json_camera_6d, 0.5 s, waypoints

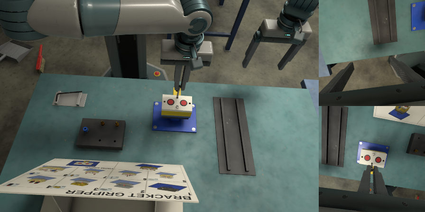R 63 -64 714, -3 51 86, -100 -4 -2, 8. L 354 -143 787, -4 51 86, -100 -6 -1, 112. Base. Camera 756, 3 -51 -86
{"right": {"position": [0.063, -0.064, 0.714], "rotation": [-0.021, 0.859, -0.511, -0.999, -0.035, -0.019], "gripper": 0.008}, "left": {"position": [0.354, -0.143, 0.787], "rotation": [-0.049, 0.858, -0.512, -0.998, -0.061, -0.006], "gripper": 0.112}, "base": [0.000, 0.000, 0.000]}

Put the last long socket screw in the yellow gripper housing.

{"right": {"position": [0.063, -0.061, 0.719], "rotation": [-0.021, 0.859, -0.511, -0.999, -0.036, -0.019], "gripper": 0.000}, "left": {"position": [0.355, -0.143, 0.787], "rotation": [-0.049, 0.858, -0.511, -0.998, -0.060, -0.005], "gripper": 0.112}, "base": [0.000, 0.000, 0.000]}
